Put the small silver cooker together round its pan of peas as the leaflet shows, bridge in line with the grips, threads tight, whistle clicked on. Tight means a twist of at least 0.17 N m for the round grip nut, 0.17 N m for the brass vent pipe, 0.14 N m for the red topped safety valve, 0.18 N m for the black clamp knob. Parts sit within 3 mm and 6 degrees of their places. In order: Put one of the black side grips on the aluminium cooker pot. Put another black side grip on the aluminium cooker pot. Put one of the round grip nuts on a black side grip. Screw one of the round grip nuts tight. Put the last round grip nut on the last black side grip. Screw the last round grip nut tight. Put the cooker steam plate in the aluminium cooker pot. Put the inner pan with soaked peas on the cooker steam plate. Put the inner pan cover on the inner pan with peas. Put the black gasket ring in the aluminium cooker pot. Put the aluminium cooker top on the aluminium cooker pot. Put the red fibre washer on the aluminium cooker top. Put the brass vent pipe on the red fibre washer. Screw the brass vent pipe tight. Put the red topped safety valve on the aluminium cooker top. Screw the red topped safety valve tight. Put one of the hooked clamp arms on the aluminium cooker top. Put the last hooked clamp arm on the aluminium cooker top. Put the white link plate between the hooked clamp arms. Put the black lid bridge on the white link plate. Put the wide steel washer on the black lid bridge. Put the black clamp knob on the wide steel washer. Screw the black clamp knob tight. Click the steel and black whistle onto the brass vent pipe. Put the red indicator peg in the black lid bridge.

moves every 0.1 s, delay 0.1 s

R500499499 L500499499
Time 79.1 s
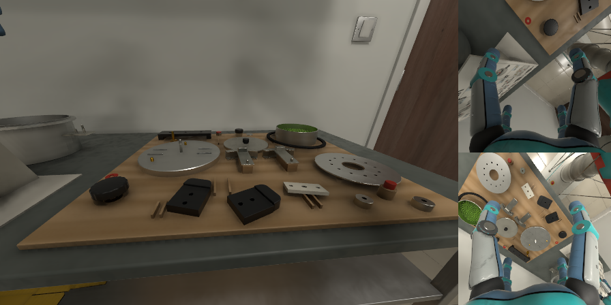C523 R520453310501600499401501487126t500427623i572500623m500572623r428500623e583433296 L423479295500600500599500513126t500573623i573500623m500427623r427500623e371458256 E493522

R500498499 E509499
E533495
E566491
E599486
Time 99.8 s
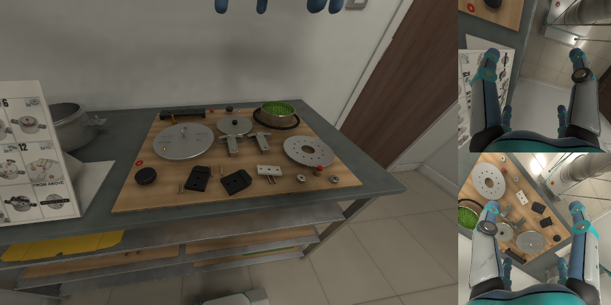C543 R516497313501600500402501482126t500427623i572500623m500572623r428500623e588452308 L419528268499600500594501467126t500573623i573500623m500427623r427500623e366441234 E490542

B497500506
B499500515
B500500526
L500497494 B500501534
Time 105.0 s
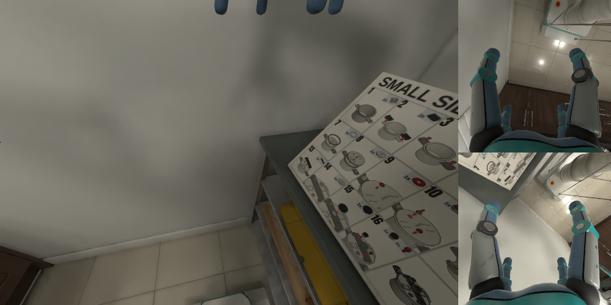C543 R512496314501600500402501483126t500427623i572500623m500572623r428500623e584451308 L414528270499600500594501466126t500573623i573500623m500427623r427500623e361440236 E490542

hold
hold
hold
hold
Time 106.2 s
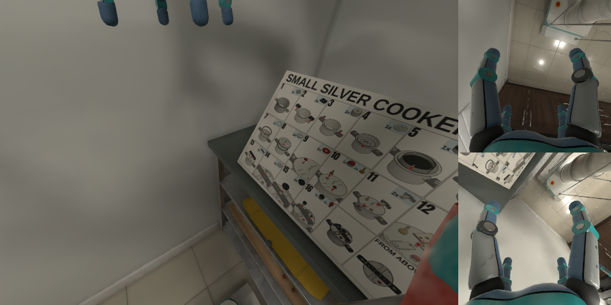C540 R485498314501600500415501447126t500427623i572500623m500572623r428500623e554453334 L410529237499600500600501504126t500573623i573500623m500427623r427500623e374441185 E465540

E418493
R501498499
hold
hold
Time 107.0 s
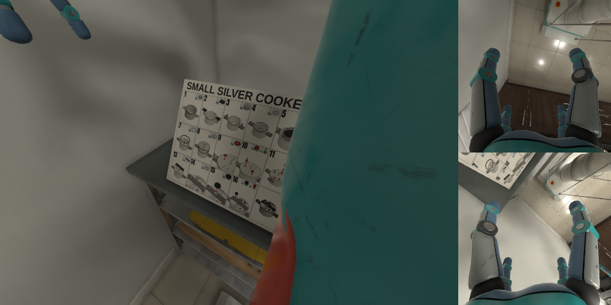C538 R445499294501600500450501414126t500427623i572500623m500572623r428500623e496454345 L415531192500600499586501550126t500573623i573500623m500427623r427500623e408443128 E440538

R507498506500502500500
R515498514500504500500
R523498523500506500500
R528499529500507500500
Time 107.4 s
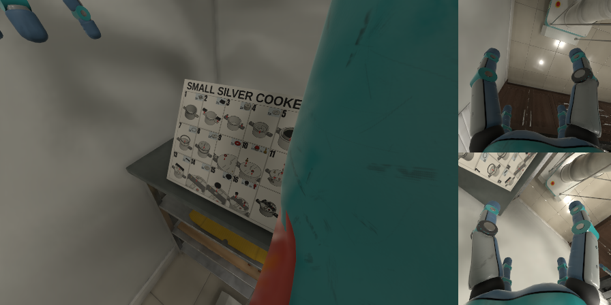C538 R448499297501600500447501415126t500427623i572500623m500572623r428500623e500454348 L415531192500600499586501550126t500573623i573500623m500427623r427500623e408443129 E440538

R531499532500508500500
R532499532500508500500
R532499532500508500500
R531500533500508499500
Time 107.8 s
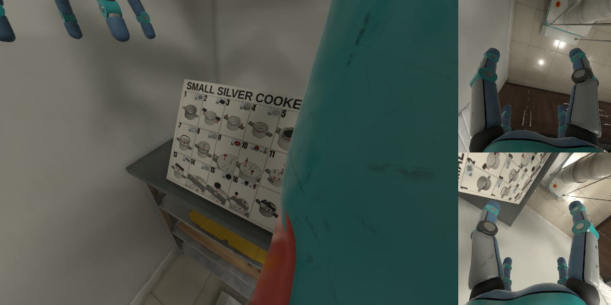C538 R460499311501600500438500422126t500427623i572500623m500572623r428500623e517454356 L415531192500600499586501550126t500573623i573500623m500427623r427500623e408443128 E440538

R530500533500508499500
R529500532500507500500
R531501531501507500500e547492502
R533502530501508500500
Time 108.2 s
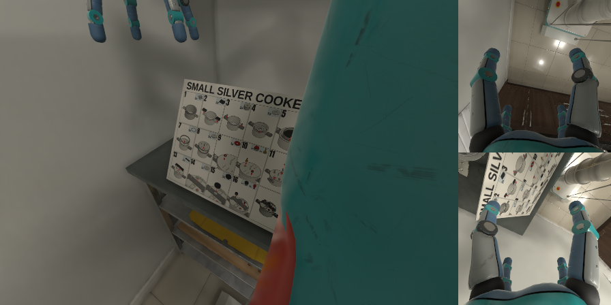C538 R473500325501600500429500429126t500427623i572500623m500572623r428500623e537454360 L415531192500600499586501550126t500573623i573500623m500427623r427500623e408443128 E440538

R535501529500508500500
R536501529500508500500
R536501527500507499500
R536501525500507499500
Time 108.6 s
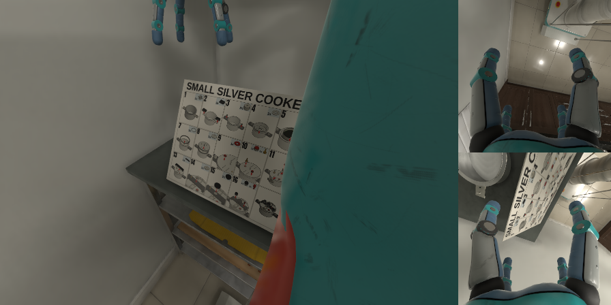C537 R487501340501600500422501438126t500427623i572500623m500572623r428500623e557450360 L416531192500600499586501551126t500573623i573500623m500427623r427500623e409442129 E440538

R537502523500507500500
R538503522500507500500
R539504521500507500500
R539504520500507500500
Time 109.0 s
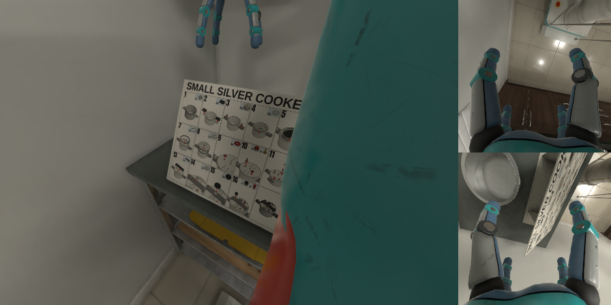C537 R505503352501600500415501447126t500427623i572500623m500572623r428500623e580442350 L416531192500600499586501551126t500573623i573500623m500427623r427500623e409442129 E440538

R540504519501507500500
R542504518500506499500e528489472
R543505517500506499500
R543505517500506500500
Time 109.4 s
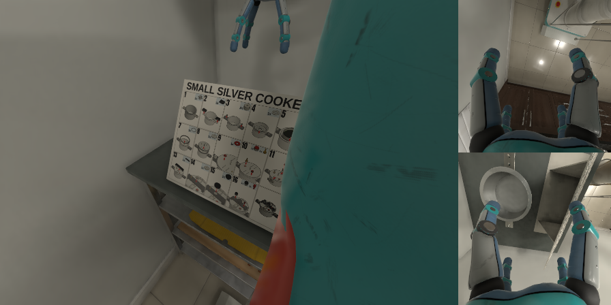C538 R521506358501600500410501456126t500427623i572500623m500572623r428500623e590438338 L415531192500600499586501550126t500573623i573500623m500427623r427500623e408443128 E440538

R541505517500507500500
R500499498500500500500
hold
hold
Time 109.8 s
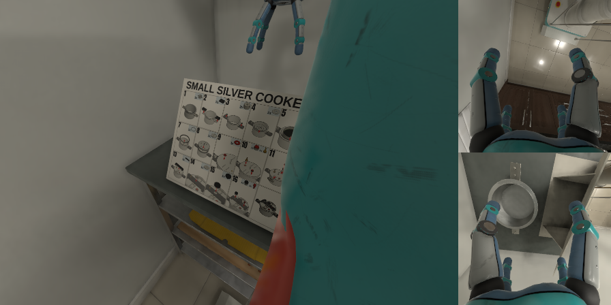C538 R529507360501600499409501459126t500427623i572500623m500572623r428500623e594436333 L415530192499600499586501550126t500573623i573500623m500427623r427500623e408442128 E440538

L500499499
hold
hold
Re502504501
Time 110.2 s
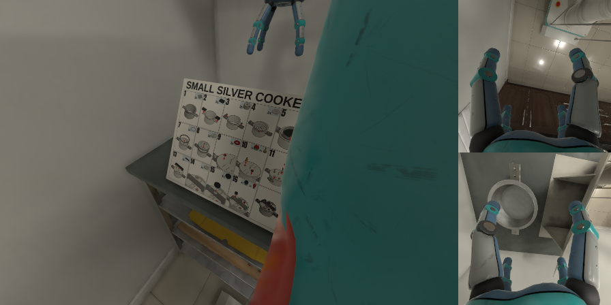C538 R529507360501600499409501459126t500427623i572500623m500572623r428500623e594436333 L415530192499600499586501550126t500573623i573500623m500427623r427500623e408442128 E440538

hold
Re502508502
hold
hold
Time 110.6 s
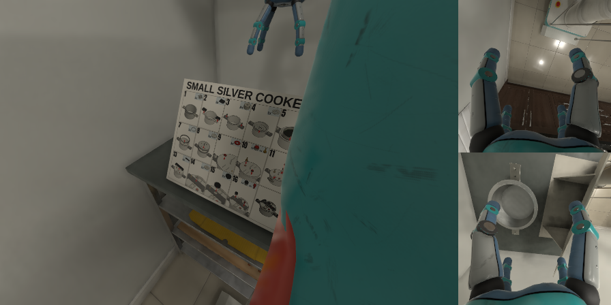C538 R529507360501600499409501459126t500427623i572500623m500572623r428500623e595438334 L415531192500600499586501550126t500573623i573500623m500427623r427500623e408443128 E440538

hold
hold
R501499500
Re502505501
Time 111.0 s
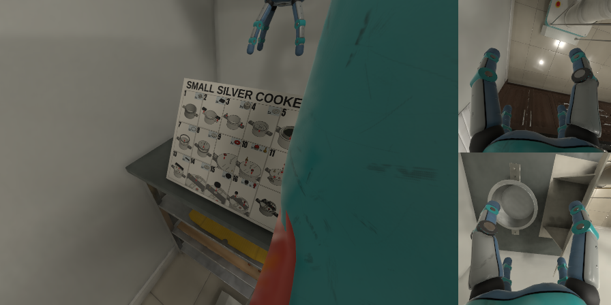C538 R529507360501600499409501459126t500427623i572500623m500572623r428500623e595438334 L415530192500600499586501550126t500573623i573500623m500427623r427500623e408442128 E440538

Re503510503
Re503512503
Re503512503
Re503512503
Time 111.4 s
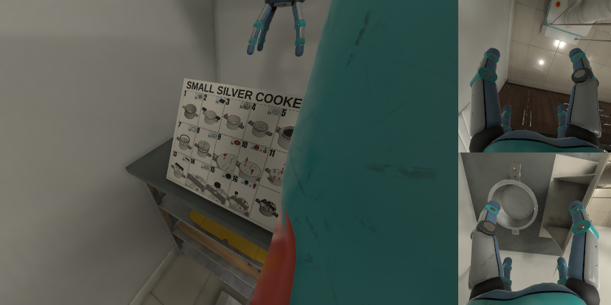C538 R529507360501600499409501459126t500427623i572500623m500572623r428500623e596442335 L415530192500600499586501550126t500573623i573500623m500427623r427500623e408443128 E440538

Re502511503
Re502512503
Re502513503
Re502513503
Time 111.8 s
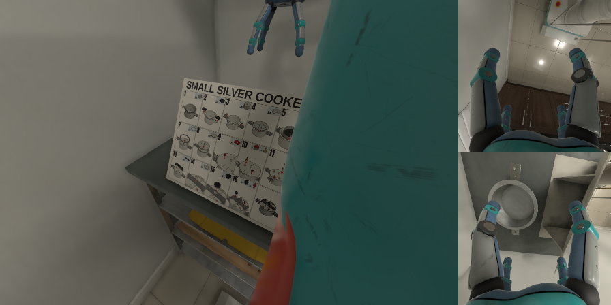C538 R529507360501600499409501459126t500427623i572500623m500572623r428500623e597447336 L415530192500600499586501550126t500573623i573500623m500427623r427500623e408442128 E440538

Re501513502
Re501513502
Re501514502
Re500511502
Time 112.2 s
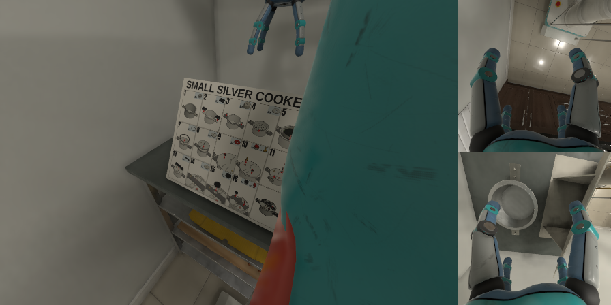C538 R529507360502600499409501459126t500427623i572500623m500572623r428500623e598453337 L415530192500600499586501550126t500573623i573500623m500427623r427500623e408442128 E440538

hold
hold
hold
R500498499 L501499500
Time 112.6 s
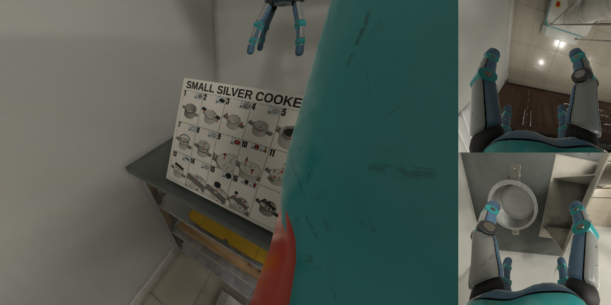C538 R529507360501600499409501459126t500427623i572500623m500572623r428500623e598455337 L415530192499600499586501550126t500573623i573500623m500427623r427500623e408442128 E440538

Re500504501 L501502500e499513495
R500497500e499508501 L500506500e499525491
Re499512501 L500510499e499531491
Re499515501 L500513499e499532492
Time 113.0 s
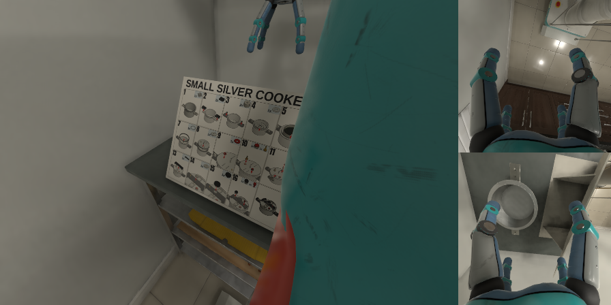C538 R529506360501600499409501459126t500427623i572500623m500572623r428500623e598456338 L415531192500600499586501550126t500573623i573500623m500427623r427500623e408447126 E440538

Re499517501 L500515499e499533493
Re498516501 L500517500e499533494
Re497517502 L500517500e500534495
Re497518502 L501516500e500533495
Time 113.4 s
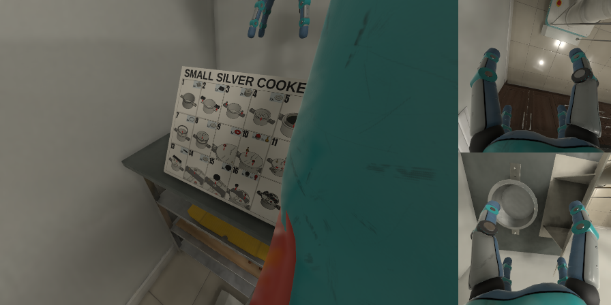C539 R529500354501600499408501460126t500427623i572500623m500572623r428500623e597457331 L414533186499600499587501550126t500573623i573500623m500427623r427500623e405456118 E440538

R500498500e497516502 L501514500e500530496
R501499500e498512502 L501512500e500527496
Re498509502 L501509499e500523497
L500505499e500517497
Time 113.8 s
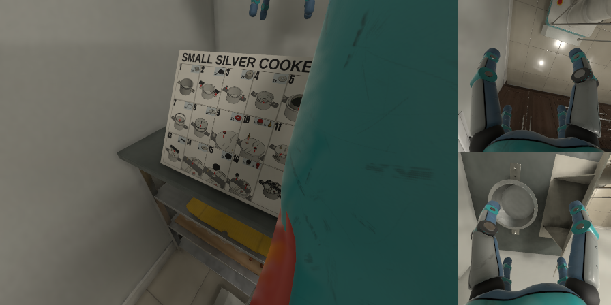C538 R525491359501600499409501459126t500427623i572500623m500572623r428500623e592455338 L413531189500600499586501551126t500573623i573500623m500427623r427500623e405462119 E440538

L500501500e500513498
hold
hold
hold
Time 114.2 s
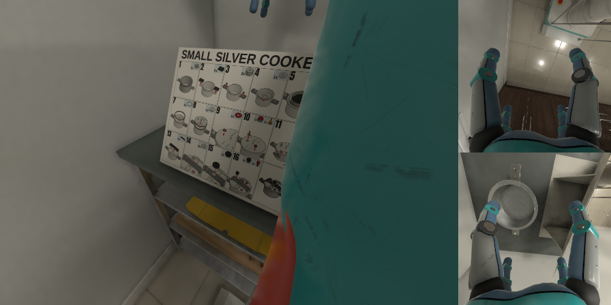C538 R531488363501600499409501458126t500427623i572500623m500572623r428500623e598453342 L419529193500600499586501551126t500573623i573500623m500427623r427500623e411462122 E440538

R500499499
R503500501500501500500
R509501505500505500500
R516503511500509500500e509500491
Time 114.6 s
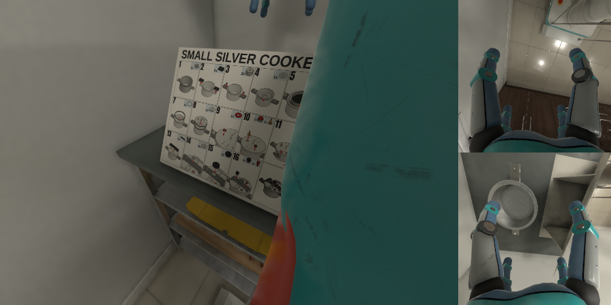C538 R531488363501600499409501459126t500427623i572500623m500572623r428500623e598453342 L418529193500600499586501551126t500573623i573500623m500427623r427500623e411462122 E440538

R524505515500513500500e514497485
R528507517501516500500
R527509516501518500500
R525510514500518500500e511499486
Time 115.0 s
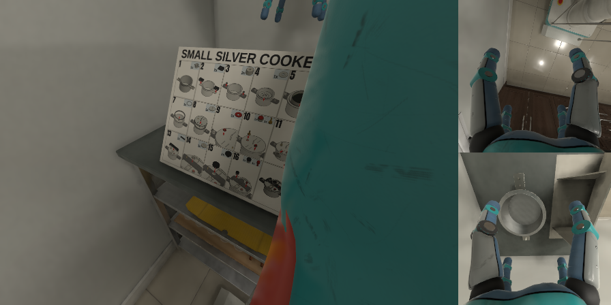C538 R540491369501600499403501477126t500427623i572500623m500572623r428500623e603453337 L419529193500600499586501551126t500573623i573500623m500427623r427500623e411462122 E440538

R524510509500517500500
R524510505500517500500e511496484
R523512503501517500500
R522513502501517500500
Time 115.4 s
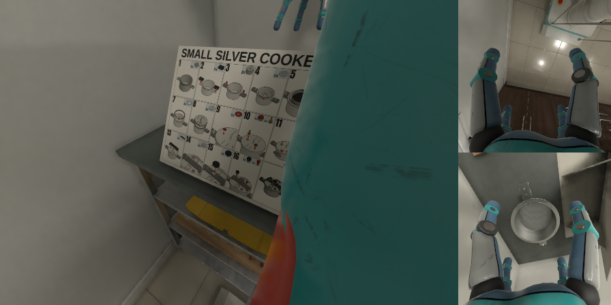C538 R551495374501600499400501503126t500427623i572500623m500572623r428500623e608452330 L419528193499600499586501551126t500573623i573500623m500427623r427500623e412462122 E440538

R519513500500517500500
R519513500500518500500
R520513500500518500500
R520512500500516500500
